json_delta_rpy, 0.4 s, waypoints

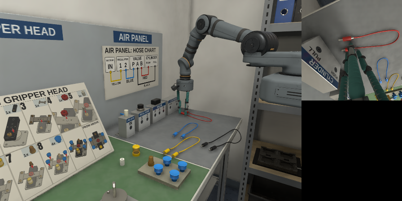R 614 -54 23, -1 0 -100, -84 -55 1, 33. Base. Camera -39 896 394, 68 -69 -26, -71 -70 0

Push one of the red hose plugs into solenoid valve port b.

{"arm": {"position": {"x": 0.0, "y": 0.0, "z": -8.0}, "rotation": {"roll": 0.0, "pitch": -0.3, "yaw": 0.6}, "grip": 0.00}}
